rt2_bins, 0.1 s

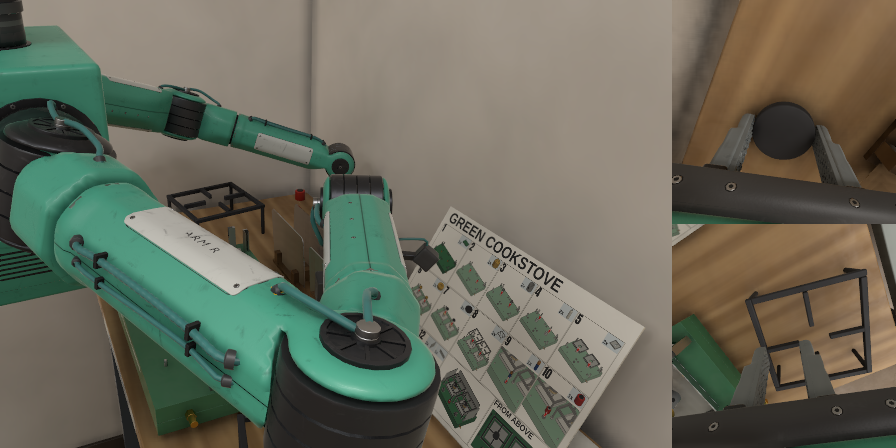R 391 -313 212, 0 0 -100, -35 -94 0, 30. L 726 313 17, 0 0 -100, -97 -26 0, 57. Base. Camera 32 -901 717, 45 79 -42, 87 -48 3

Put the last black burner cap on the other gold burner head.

0 128 128 128 128 128 128 184 128 128 132 128 128 128 146 128 128 128
